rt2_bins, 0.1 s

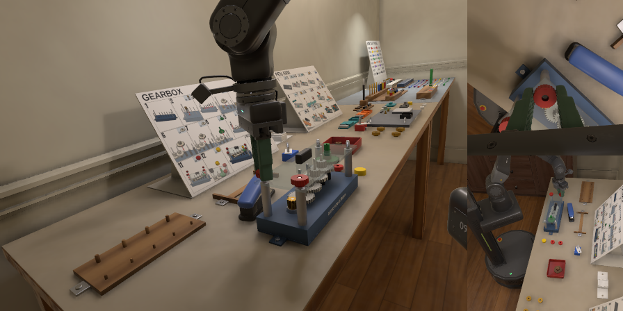R 460 -139 117, 0 0 -100, 29 -96 0, 27. Base. Camera 437 336 287, 14 -95 -28, -99 -11 -12

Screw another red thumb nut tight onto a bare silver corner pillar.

0 128 128 128 128 128 128 158 128 128 128
